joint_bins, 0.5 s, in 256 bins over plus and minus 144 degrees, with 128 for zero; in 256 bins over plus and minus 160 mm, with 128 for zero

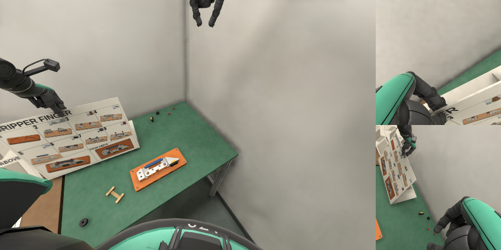R joints 114 12 -74 55 -66 86 157, 498 41 572, 0 0 -100, 26 97 0, 7, tips 16 31 125, 15 63 125, 6 43 74, -10 41 66, -21 39 59. L joints 55 106 -57 107 76 -67 52, 369 562 299, -10 -9 -99, -72 -68 14, 0, tips 13 -39 123, 24 -50 125, 8 -53 125, -10 -43 56, -22 -42 51. Torso joints 401. Base. Camera 85 14 612, 69 12 -71, 17 -99 0

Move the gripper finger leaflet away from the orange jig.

128 128 128 128 128 128 128 19 128 128 128 128 128 128 128 128 128 128 128 128 128 128 128 127 119 131 115 130 123 120 0 129 127 128 128 129 127 128 128 128 128 128 128 128 128 128 128 128 128 128
